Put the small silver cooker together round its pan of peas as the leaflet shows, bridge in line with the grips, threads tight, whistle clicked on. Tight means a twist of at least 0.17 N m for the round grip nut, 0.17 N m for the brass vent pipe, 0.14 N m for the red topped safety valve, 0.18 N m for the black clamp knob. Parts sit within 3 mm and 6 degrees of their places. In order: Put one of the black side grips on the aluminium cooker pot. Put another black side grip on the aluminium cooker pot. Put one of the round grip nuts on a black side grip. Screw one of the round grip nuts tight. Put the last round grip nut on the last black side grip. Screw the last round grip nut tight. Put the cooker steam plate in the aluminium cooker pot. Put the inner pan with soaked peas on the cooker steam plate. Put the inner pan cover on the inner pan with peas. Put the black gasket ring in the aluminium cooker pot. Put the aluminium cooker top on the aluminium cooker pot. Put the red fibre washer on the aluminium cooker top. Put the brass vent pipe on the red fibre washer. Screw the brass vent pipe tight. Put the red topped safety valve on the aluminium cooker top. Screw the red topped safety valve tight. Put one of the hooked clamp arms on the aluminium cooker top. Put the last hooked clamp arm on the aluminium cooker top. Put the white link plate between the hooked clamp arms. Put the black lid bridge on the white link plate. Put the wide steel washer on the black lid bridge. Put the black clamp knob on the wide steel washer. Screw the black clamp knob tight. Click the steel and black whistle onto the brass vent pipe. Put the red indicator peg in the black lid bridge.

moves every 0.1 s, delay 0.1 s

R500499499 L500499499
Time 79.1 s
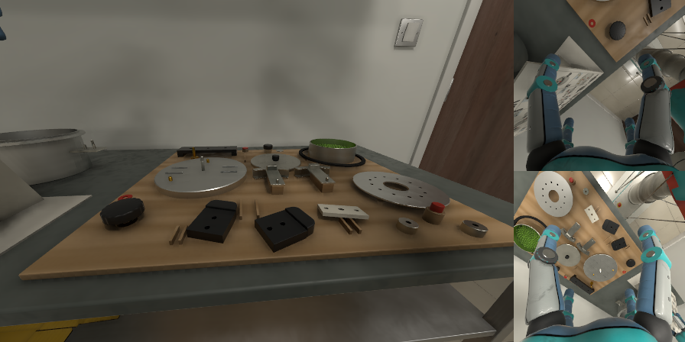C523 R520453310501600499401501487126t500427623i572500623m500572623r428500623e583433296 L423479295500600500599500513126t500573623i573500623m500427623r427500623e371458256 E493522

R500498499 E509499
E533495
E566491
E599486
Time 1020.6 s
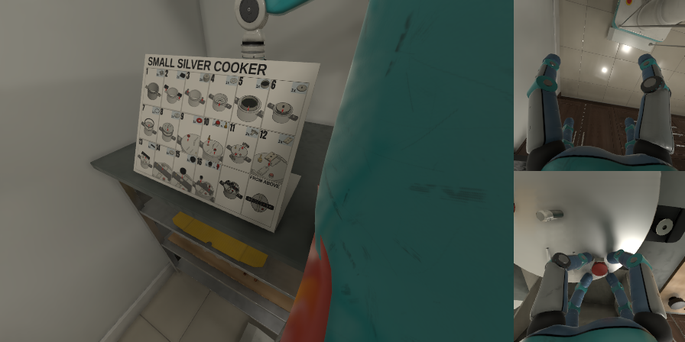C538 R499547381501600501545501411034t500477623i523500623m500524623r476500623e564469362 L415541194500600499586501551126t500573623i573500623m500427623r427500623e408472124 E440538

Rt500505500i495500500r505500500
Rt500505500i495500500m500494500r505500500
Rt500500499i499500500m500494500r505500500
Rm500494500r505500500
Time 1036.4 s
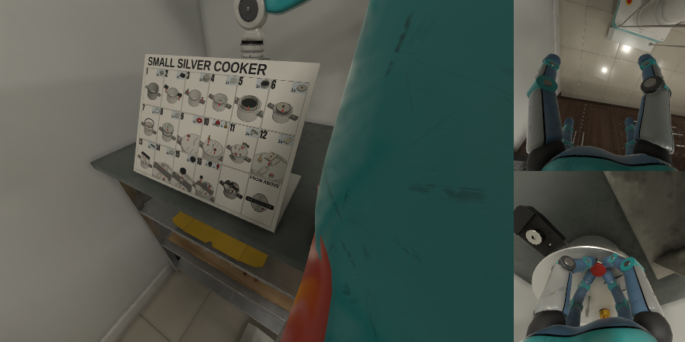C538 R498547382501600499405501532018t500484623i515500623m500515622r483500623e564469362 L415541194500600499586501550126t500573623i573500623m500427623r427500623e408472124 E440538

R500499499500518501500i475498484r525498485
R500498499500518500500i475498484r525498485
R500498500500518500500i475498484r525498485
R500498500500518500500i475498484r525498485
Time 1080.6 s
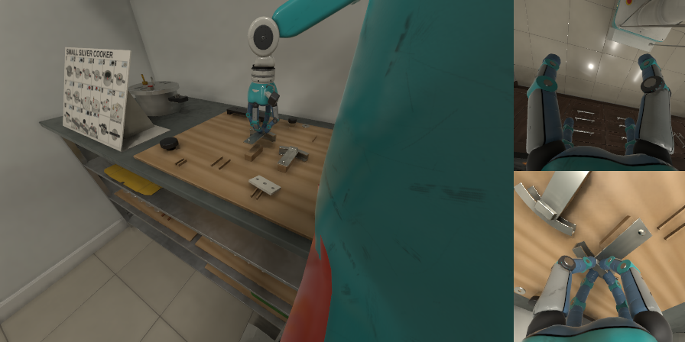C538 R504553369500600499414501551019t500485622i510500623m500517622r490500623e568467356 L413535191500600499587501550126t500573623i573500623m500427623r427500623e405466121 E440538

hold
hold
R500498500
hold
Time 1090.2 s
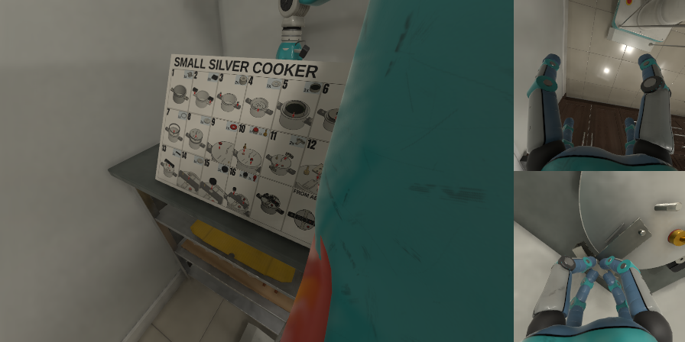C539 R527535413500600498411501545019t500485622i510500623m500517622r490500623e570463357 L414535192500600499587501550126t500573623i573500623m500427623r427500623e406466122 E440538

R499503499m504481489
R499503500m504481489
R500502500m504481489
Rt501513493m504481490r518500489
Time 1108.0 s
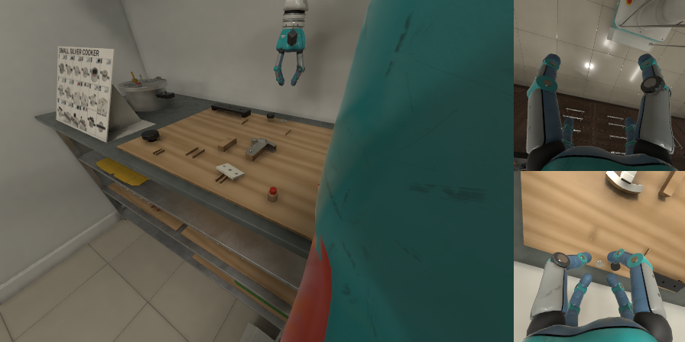C538 R525527401500600499442501581036t500476623i525500623m500524623r475500623e576453353 L414536192500600499587501550126t500573623i573500623m500427623r427500623e407467122 E440538

hold
R498501497500504500500t500498500i501500500m500501500r499500500 L500499500
R495504493500508500500
R493506488500512500500t500499500
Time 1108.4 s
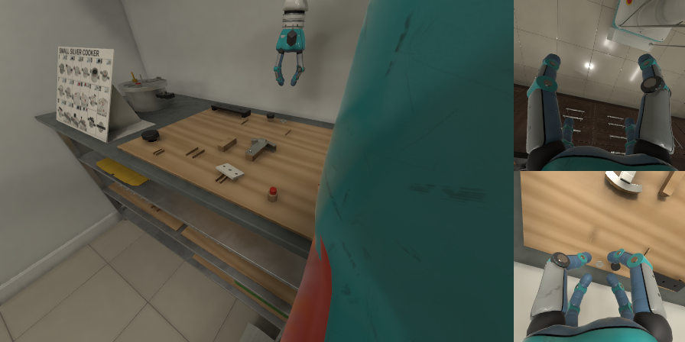C538 R525528400500600499443501582036t500475623i525500623m500524623r475500623e576453353 L414536192500600499587501550126t500573623i573500623m500427623r427500623e406467122 E440538

R492507485500515500500m500501500
R491508484500517500500
R490509484500518500500
R490509485500517500500
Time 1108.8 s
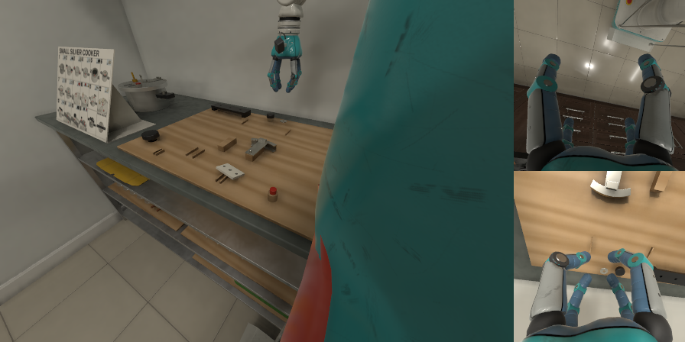C538 R521531395500600499462501593038t500474623i525500623m500525623r474500623e576454353 L414536192500600499587501550126t500573623i573500623m500427623r427500623e406467122 E440538

R490510484500517500500
R490510483500517500500
R490511483500517501500
R490511484500517501500
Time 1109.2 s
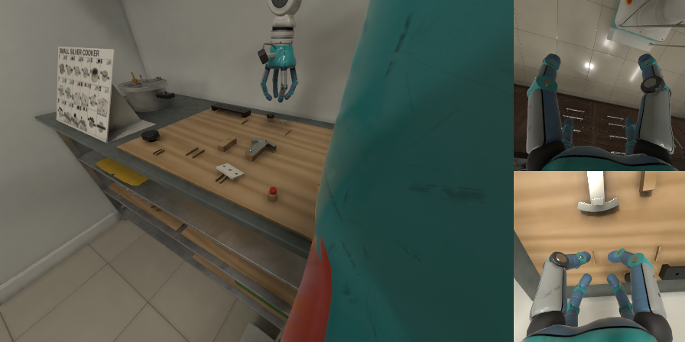C538 R517536388500600499487501599038t500474623i525500623m500526623r474500623e575456354 L414536192500600499587501550126t500573623i573500623m500427623r427500623e406467122 E440538

R490512484500517500500
R490513484500517500500
R491513485500518500500
R492514485500518500500
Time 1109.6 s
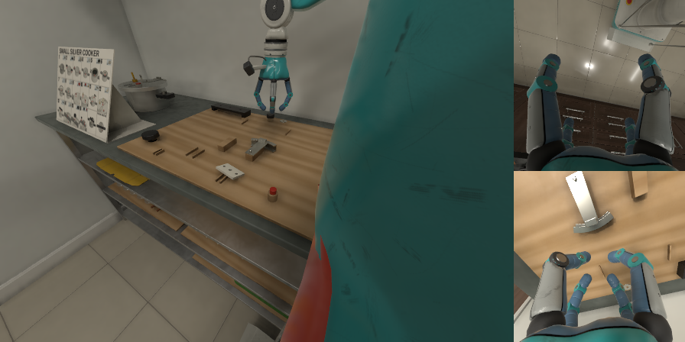C538 R512542381499600499513501599038t500474623i525500623m500526623r474500623e573459355 L414536192500600499587501550126t500573623i573500623m500427623r427500623e406467122 E440538

R492515484500517500500
R492515484500517500500
R492514485500517500500
R493512488500514500500
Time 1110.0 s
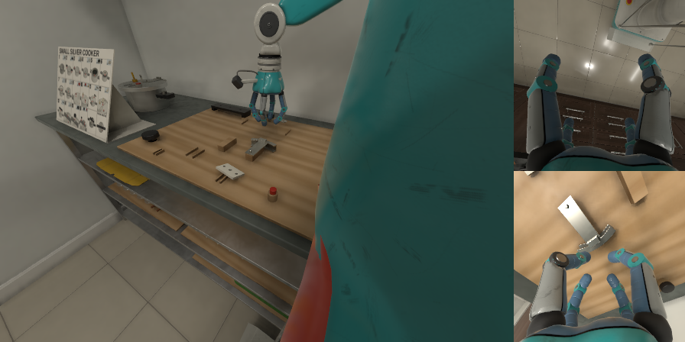C538 R508549374499600499539501592038t500474623i525500623m500526623r474500623e571464357 L414536192500600499587501550126t500573623i573500623m500427623r427500623e406467122 E440538

R495508491500509500500
R497503495500505500500
R499500498
hold
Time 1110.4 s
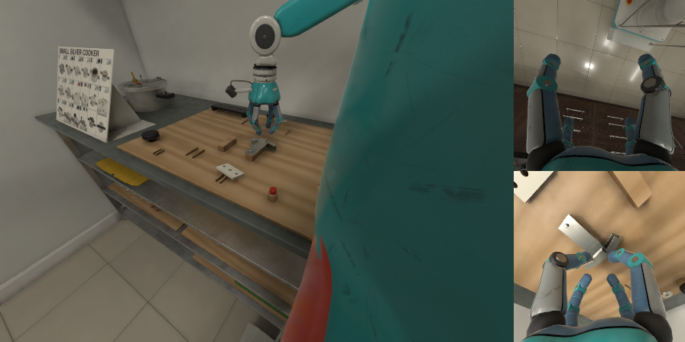C538 R506554370499600500552501585038t500474623i525500623m500526623r474500623e569468358 L414536192500600499587501550126t500573623i573500623m500427623r427500623e406467122 E440538

hold
hold
R500500500
R500502500
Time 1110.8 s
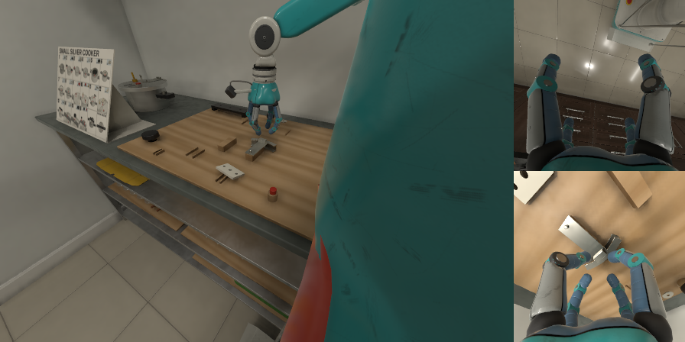C538 R506554370499600500552501585038t500474623i525500623m500526623r474500623e569468358 L414536192500600499587501550126t500573623i573500623m500427623r427500623e406467122 E440538

R500503500500499501500
R500503500
R499504499500499500500
R499505499500499500500
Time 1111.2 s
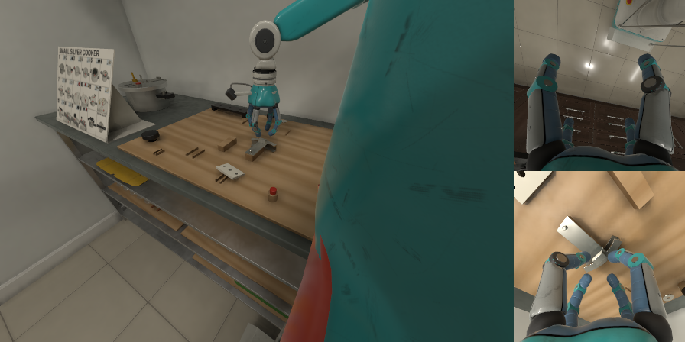C538 R506556370499600500552501586038t500474623i525500623m500526623r474500623e569469358 L414536192500600499587501550126t500573623i573500623m500427623r427500623e406467122 E440538

R499505500
R500506501
R500506501
R500505500
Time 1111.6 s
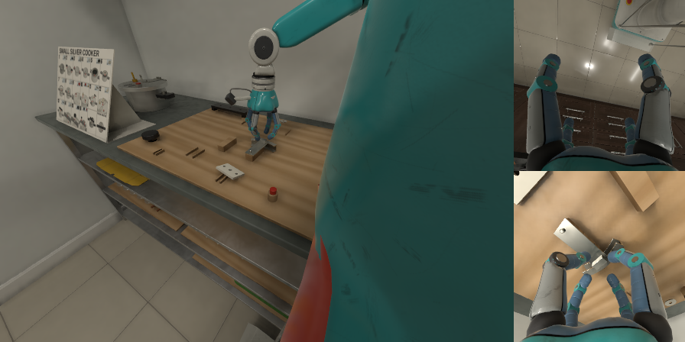C538 R505559370499600499551501586038t500474623i525500623m500526623r474500623e568471358 L414536192500600499587501550126t500573623i573500623m500427623r427500623e406467122 E440538

R500503499
R500502500
R501501500
hold
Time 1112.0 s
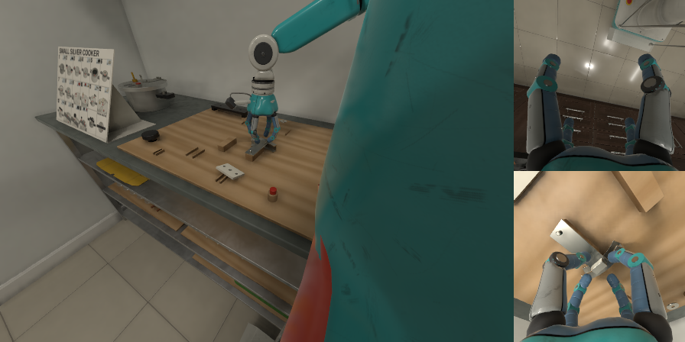C538 R505561370499600499551501586038t500474623i525500623m500526623r474500623e568473358 L414536192500600499587501550126t500573623i573500623m500427623r427500623e406467122 E440538

hold
hold
hold
R500499500
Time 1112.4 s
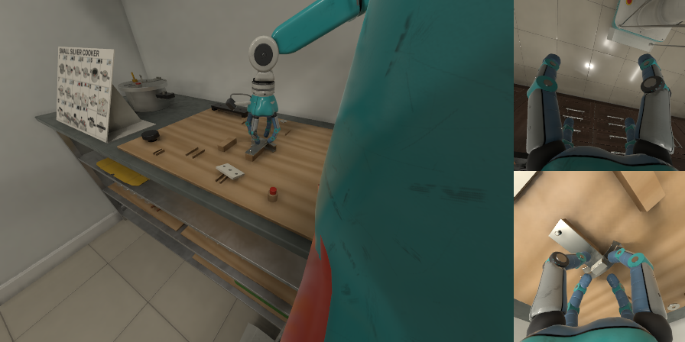C538 R505561370499600499551501586038t500474623i525500623m500526623r474500623e568473358 L414536192500600499587501550126t500573623i573500623m500427623r427500623e406467122 E440538

hold
R501500500
R501500500
R501500500
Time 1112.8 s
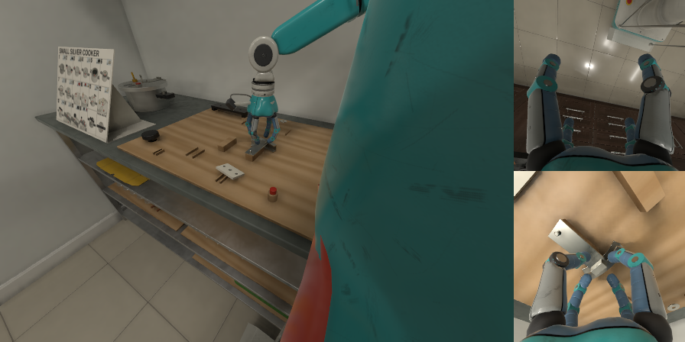C538 R505562371499600499551501586038t500474623i525500623m500526623r474500623e568473358 L414536192500600499587501550126t500573623i573500623m500427623r427500623e406467122 E440538

hold
R500500499
R500500499
R500500500
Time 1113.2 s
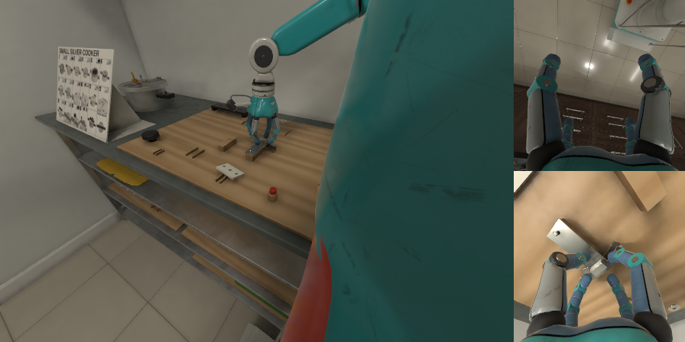C538 R505562371499600499551501586038t500474623i525500623m500526623r474500623e567474358 L414536192500600499587501550126t500573623i573500623m500427623r427500623e406467122 E440538

R500500500
R500500499
R501499499
Ri501500500
